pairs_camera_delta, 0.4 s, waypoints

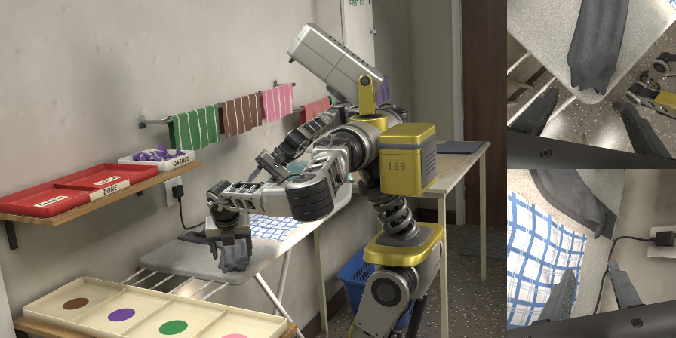R -1 63 1873, -66 75 8, -74 -64 -21, 41. L -56 219 1513, 9 74 66, 99 -10 -3, 80. Base. Camera 1513, -10 -97 -24

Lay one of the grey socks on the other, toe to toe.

R: position x=-11 y=+7 z=+0 rotation rx=-10.1 ry=+9.3 rz=+0.4 grip=-1 | L: position x=+0 y=+0 z=+0 rotation rx=+0.1 ry=+0.3 rz=+0.4 | base forward=+0 left=+0 turn_left=+0.0
